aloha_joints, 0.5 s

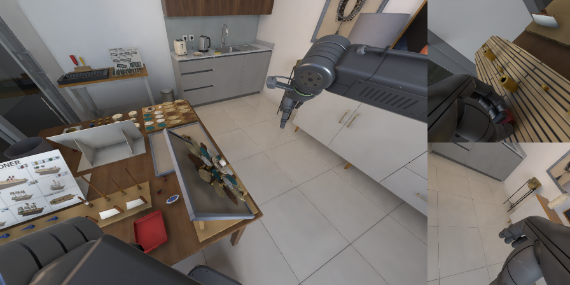R joints 112 25 -94 94 76 -81 71, 568 -41 1259, 0 0 -100, 100 0 0, 81, tips 13 -10 103, 18 89 104, 3 89 105, -11 90 102, -24 88 86. L joints -45 13 77 77 13 -61 64, -172 667 842, -1 -1 -100, 70 -71 -1, 13, tips 13 -26 104, 20 -52 105, 5 -52 104, -8 -35 47, -18 -35 43. Torso joints 840. Base. Camera 129 30 1514, 67 26 -69, 35 -94 0
[-0.782, 0.221, 1.343, 1.336, 0.228, -1.062, 1.123, 0.16, 0.013, -0.026, 0.104, 0.020, -0.052, 0.105, 0.005, -0.052, 0.104, -0.008, -0.035, 0.047, -0.018, -0.035, 0.043, 1.956, 0.438, -1.643, 1.641, 1.320, -1.409, 1.232, 1.00, 0.013, -0.010, 0.103, 0.018, 0.089, 0.104, 0.003, 0.089, 0.105, -0.011, 0.090, 0.102, -0.024, 0.088, 0.086, 0.840, 0.000, 0.000, 0.000]

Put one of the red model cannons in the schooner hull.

[-0.782, 0.222, 1.343, 1.335, 0.228, -1.062, 1.123, 0.27, 0.013, -0.021, 0.104, 0.019, -0.056, 0.105, 0.006, -0.057, 0.105, -0.009, -0.036, 0.047, -0.018, -0.035, 0.043, 1.956, 0.437, -1.643, 1.640, 1.321, -1.410, 1.231, 1.00, 0.013, -0.010, 0.103, 0.018, 0.089, 0.104, 0.003, 0.089, 0.105, -0.011, 0.090, 0.102, -0.024, 0.088, 0.086, 0.840, 0.000, 0.000, 0.000]
